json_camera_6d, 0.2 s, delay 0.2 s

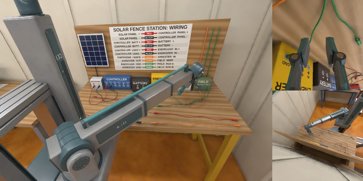R 337 14 1008, -26 68 69, -56 48 -68, 28. Base. Camera 673, -5 -84 -54
{"arm": {"position": [0.337, 0.014, 1.008], "rotation": [0.790, 0.559, -0.251, -0.555, 0.480, -0.679], "gripper": 0.028}, "base": [0.000, 0.000, 0.000]}

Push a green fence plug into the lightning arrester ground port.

{"arm": {"position": [0.234, 0.041, 0.986], "rotation": [0.924, 0.382, 0.011, -0.214, 0.541, -0.814], "gripper": 0.028}, "base": [0.000, 0.000, 0.000]}
